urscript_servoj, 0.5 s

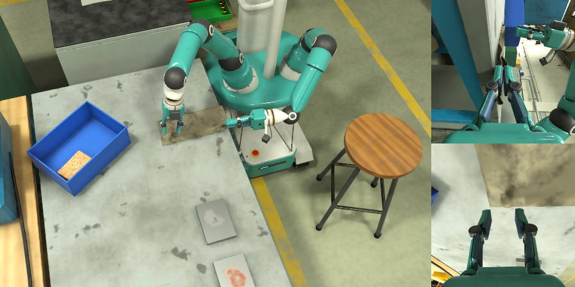R joints 28 13 64 -22 82 -25, 426 -545 923, 13 -16 -98, 11 98 -14, 40. L joints -36 55 87 96 56 133, 427 -322 875, -16 -99 -5, -4 -4 100, 2. Torso joints 305. Camera 1357 -680 2222, -53 17 -83, 30 96 1
servoj([0.4918, 0.2290, 1.1245, -0.3792, 1.4258, -0.4310]) # right
rq_move(149) # right
servoj([-0.6298, 0.9633, 1.5121, 1.6720, 0.9832, 2.3250]) # left
rq_move(250) # left
set_torso([0.305])

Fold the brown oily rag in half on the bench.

servoj([0.4914, 0.2315, 1.1177, -0.3778, 1.4319, -0.4324]) # right
servoj([-0.6332, 0.9602, 1.5069, 1.6629, 0.9764, 2.3412]) # left
rq_move(213) # left
